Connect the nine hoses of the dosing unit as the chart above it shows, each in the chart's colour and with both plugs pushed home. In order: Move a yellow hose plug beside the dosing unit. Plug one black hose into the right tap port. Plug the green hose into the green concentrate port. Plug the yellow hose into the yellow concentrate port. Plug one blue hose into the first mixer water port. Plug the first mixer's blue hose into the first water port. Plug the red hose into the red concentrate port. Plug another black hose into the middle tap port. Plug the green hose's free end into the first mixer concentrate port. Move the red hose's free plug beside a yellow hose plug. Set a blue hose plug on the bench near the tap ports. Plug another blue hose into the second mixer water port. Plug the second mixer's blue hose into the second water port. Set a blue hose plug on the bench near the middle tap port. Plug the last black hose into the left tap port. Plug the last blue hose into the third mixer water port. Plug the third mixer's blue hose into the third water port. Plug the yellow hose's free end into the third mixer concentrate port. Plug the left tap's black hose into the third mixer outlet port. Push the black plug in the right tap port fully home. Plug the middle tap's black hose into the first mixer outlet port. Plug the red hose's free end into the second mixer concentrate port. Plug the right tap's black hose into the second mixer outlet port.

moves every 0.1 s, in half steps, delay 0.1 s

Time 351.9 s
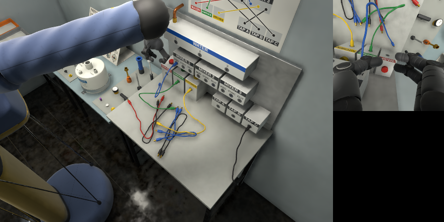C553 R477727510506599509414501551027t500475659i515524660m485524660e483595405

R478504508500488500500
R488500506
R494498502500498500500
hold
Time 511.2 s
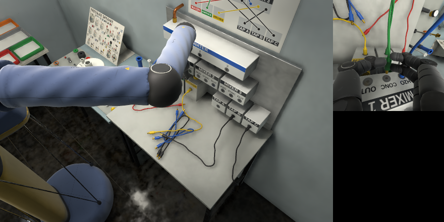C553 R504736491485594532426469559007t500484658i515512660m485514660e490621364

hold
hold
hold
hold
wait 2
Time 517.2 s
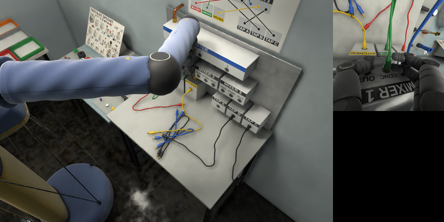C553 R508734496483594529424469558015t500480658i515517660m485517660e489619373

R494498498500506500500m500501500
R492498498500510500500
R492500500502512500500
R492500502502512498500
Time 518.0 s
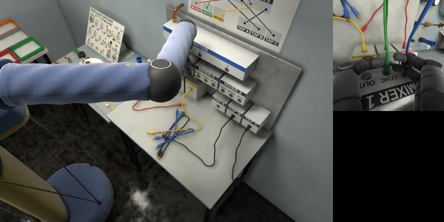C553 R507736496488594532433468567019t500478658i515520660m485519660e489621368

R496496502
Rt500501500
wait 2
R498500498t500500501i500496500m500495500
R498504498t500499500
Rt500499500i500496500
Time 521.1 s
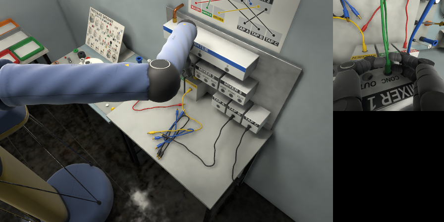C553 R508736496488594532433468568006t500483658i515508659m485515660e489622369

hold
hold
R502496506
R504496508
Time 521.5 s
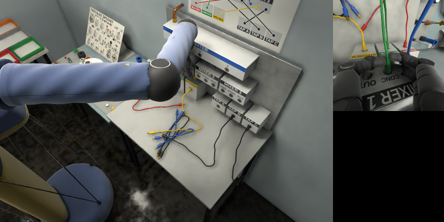C553 R508736497488594532433468568006t500483658i515508659m485515660e489622370

hold
R504496510
hold
R506496510
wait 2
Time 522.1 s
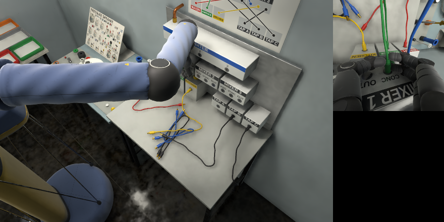C553 R509736497488594532433468568006t500483658i515508659m485515660e489622370

hold
R500498504
R502496506
R502496506
R500496504
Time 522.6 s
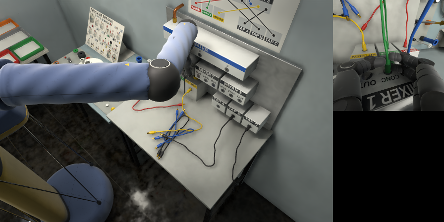C553 R509736497488594532433468568006t500483658i515508659m485515660e489622370

R498496504
R496496502
R494496500
hold
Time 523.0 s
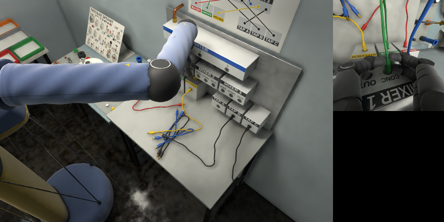C553 R508736497488594532433468568006t500483658i515508659m485515660e489622370

R494496500
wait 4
Rt500511494i500493496m500490495
Rt500505497i500501498m500497497
Rt500498500i500509500m500503499
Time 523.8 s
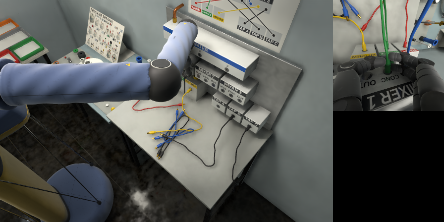C553 R508736497488594532434468568006t500483658i515508659m485515660e489622369

Rt500495501i500511501m500506500
Ri500511501m500506500
R496498500t500496501i500507501
Rt500499500i500503500m500501500
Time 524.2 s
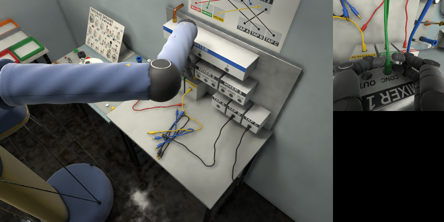C553 R508736497488594532433468568018t500479659i515518660m485520660e489622369

hold
Ri500499500
hold
hold
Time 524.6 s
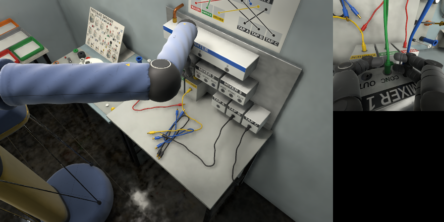C553 R508736497488594532433468568021t500478659i515521660m485521660e489622369

R496488496
R496480490
R498470484
R500466476500502498500
R503470462496504498500
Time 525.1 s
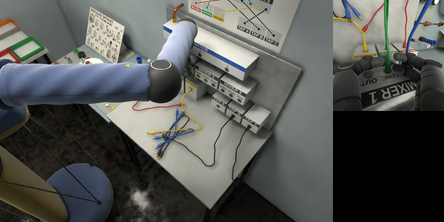C553 R508733495488594532433468568020t500478659i515520660m485521660e490621367

R507478448494506498500
R511484442492508496500
R513490438492510494500e499484462
R511500438490512494500
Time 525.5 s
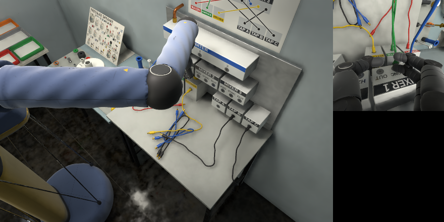C553 R510729485492595529436472571020t500478659i515520660m485521660e490618358

R509510440490516496500
R505522442490518496500
R507526442488518494500
R507526444488518494500
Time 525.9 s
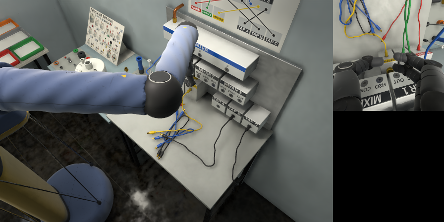C553 R513731472498597524443479580020t500478659i515520660m485521660e489616350

R505526446490520496500
R503526446490520496500
R503524448488518496500e498504490
R503520456490516496500
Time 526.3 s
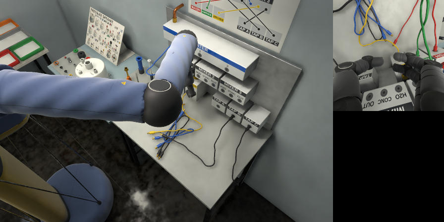C553 R515738460504599516455487588020t500478659i515520660m485521660e489618345

R503516464490514498500
R499514470492512498500
R500508478496508498500
R498502488
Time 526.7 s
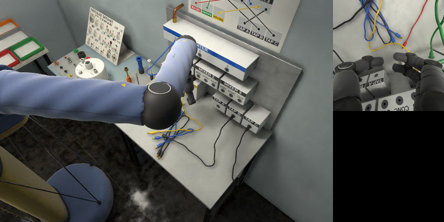C553 R516742451507599509464494593020t500478659i515520660m485521660e489619344

hold
R498496500498500500500
hold
hold
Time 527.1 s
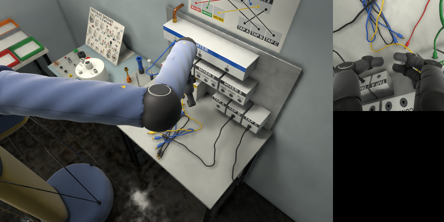C553 R517743449507599508466495594020t500478659i515520660m485521660e489619344

Ri500501500
Rt500492508i500508508m500508508
R496496500t500473518i500530518m500529518
Rt500451519i500547519m500547519
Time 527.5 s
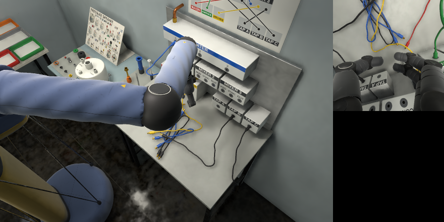C553 R517743449507599508466495594029t500473663i515525665m485525664e489619344

Rt500445510i500555510m500555510
Rt500460502m500538502
hold
Rt500490498i500511498m500511498
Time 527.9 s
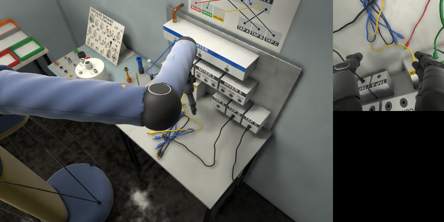C553 R517743450507599508466495594144t500415679i515582680m485582680e489619344

Rt500494498
Rt500496499m500505499
R496498500t500503499i500496499m500496499
R494504502t500512500i500488500m500488500
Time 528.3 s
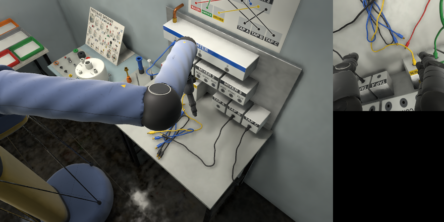C553 R517743449507599508466495594152t500408677i515590678m485590678e489619344

R492510502502502500500i500489500
R490518502502506500500t500510500i500489500m500489500
R486526502502506500500t500508500i500489500m500489500
R482536506502508500500t500507500i500489500m500489500
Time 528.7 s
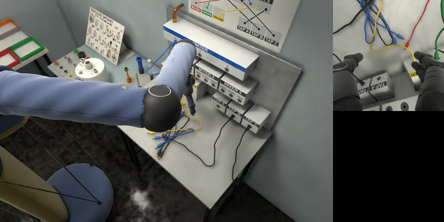C553 R515746450507599508468494595131t500422677i515575679m485575678e488621344

R480542508502508500500t500506500i500489500m500489500
R480544510504508500500t500506500i500489500m500489500e498526510
R480546510504508500500t500507500i500489500m500489500
R480542512504510500500t500508500i500489500m500489500
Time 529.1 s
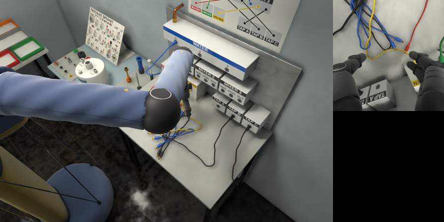C553 R512756452507599510474492596109t500430677i515562678m485561678e488626346

R480540512504510500500t500509500i500489500m500489500
R478540518504508500500t500509500i500489500m500488500
R479538526502508500500t500509500i500488500m500488500
R481536532502508500500t500509500i500488500m500488500
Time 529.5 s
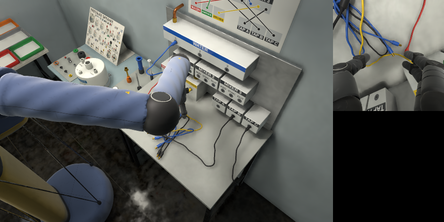C553 R508765455507599511480490598085t500440677i515549678m485548678e487632348

R483532538502508500500t500509500i500488500m500488500e499524536
R483528538502506500500t500509500i500488500m500488500
R485524542502506500500t500511500i500487500m500488500
R489520542502506500500t500512500i500487500m500487500
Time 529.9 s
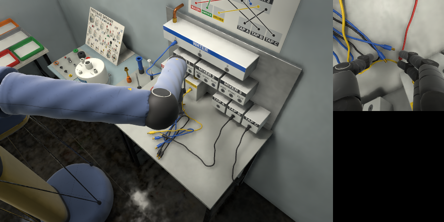C553 R505773463507599512486489598060t500451677i515535679m485534678e487637356

R491518544502506500500t500512500i500494500m500494500
R493514540502504500500t500513499i500494499m500494499
R497510532t500514499
R499504526500502498500t500503499
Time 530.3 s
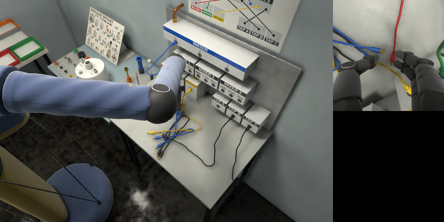C553 R504777472507599513489488599036t500466677i515525678m485524678e486642364

R498502518t500507497i500492498m500492498
R498500510t500505500i500499500m500499500
Rt500509498i500496499m500496499
Rt500499501i500503501m500503501
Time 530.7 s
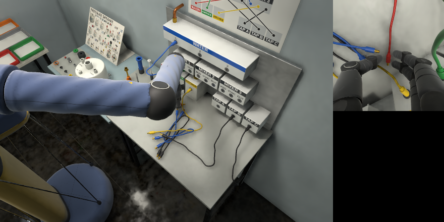C553 R504778475508599512490488599023t500475675i515520677m485520677e486643368

Rt500501500i500499500m500500501
Rt500499502i500503501m500503501
R498500502500502502500
R500504504498504504500t500500501
R504508506494506504500
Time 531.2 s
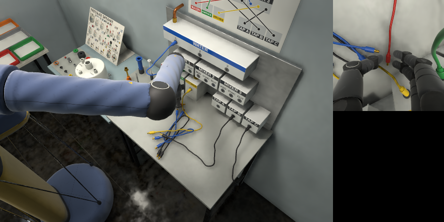C553 R504778476507599512491488599023t500476677i515522678m485522678e486643369

R504510508494508506500e497506538
R504510506494506506500
R502506504496504504500
hold
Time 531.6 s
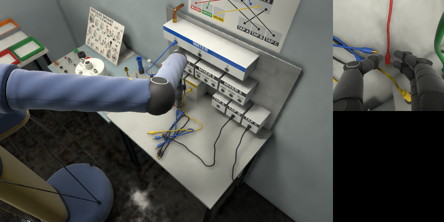C553 R505781477504600508495492600024t500476677i515522678m485522678e485644375

hold
hold
R498500500
R498504500
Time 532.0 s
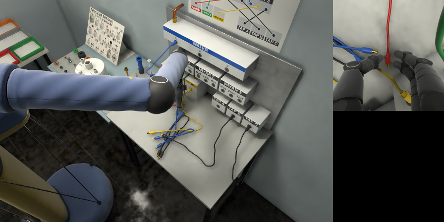C553 R506782477503600508496492600024t500476677i515522678m485522678e485645376

R496506500498500500500
R496506500
R496506500
R496506498
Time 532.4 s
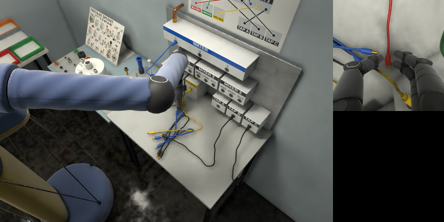C553 R506783477503600507497493600024t500476677i515522678m485522678e485645377

R496506500
R496506500
R498496500
hold
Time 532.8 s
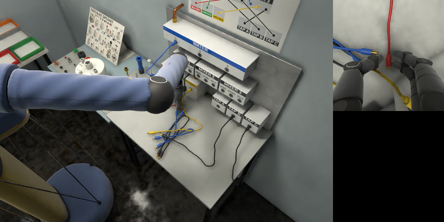C553 R506784477503600507497493600024t500476676i515522678m485522678e484646377

hold
hold
R496496500
hold
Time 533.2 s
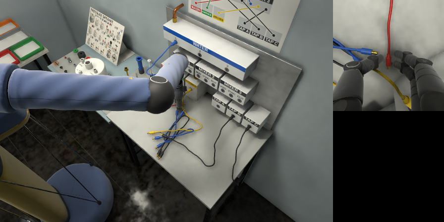C553 R506784477503600507496493600024t500476677i515522678m485522678e484646377

hold
hold
Rt500505500i500495500m500495500
hold
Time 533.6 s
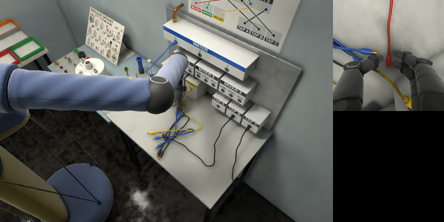C553 R506784477503600507496493600024t500476677i515522678m485522678e484646377

Rt500505500i500495500m500495500
Rt500505500i500495500m500495500
Rt500505500i500495500m500495500
Rt500505500i500495500m500495500
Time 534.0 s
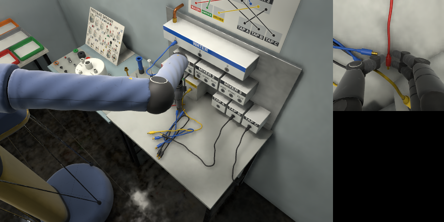C553 R506784477503600507496493600013t500482677i515517678m485517678e484646377

Rt500500499i500495500m500500499
R498498500t500499500i500495500m500501500
Ri500495500
R496500500t500501500i500499500
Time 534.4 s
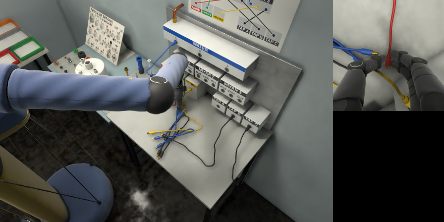C553 R506784477503600507496493600008t500483677i515512678m485516678e484646377

Rt500505498i500498499m500497499
Rt500506497i500496498m500495498
R498498500t500506498
hold
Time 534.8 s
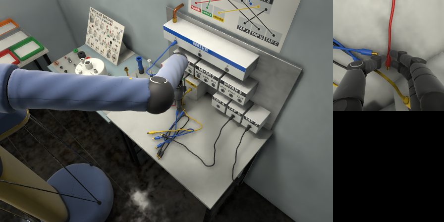C553 R506784477503600507497493600007t500484676i515511678m485516678e484646377

hold
R496494500
R496490500
R494486500
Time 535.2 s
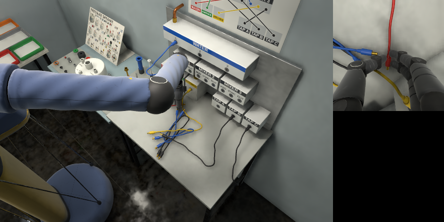C553 R506784477503600507496493600006t500484677i515511678m485515678e484646377

R490484498
R486484496t500503499m500498500
R486484496t500502499i500498499m500498500
R484486498t500503499i500498499m500497500
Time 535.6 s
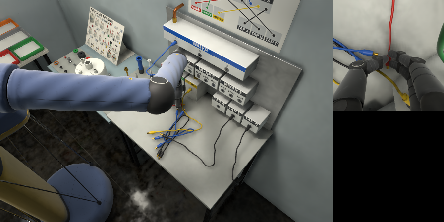C553 R504782476503600507497493600000t500489675i515507677m485512677e485645375

R500500500t500501502i500500501m500498501
Rm500498501
Rt500501502m500497501
Rt500501500m500499500
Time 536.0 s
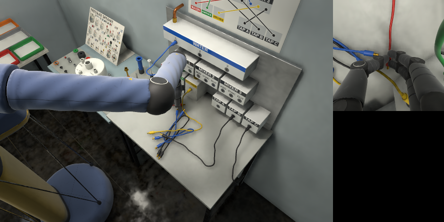C553 R504782476503600507497493600000t500490676i515507677m485510678e485645375

Rt500504498i500496499m500497499
Rt500507497i500494498m500495498
R498494498t500506497i500495498m500496498
R498490494t500493500i500508500m500508500
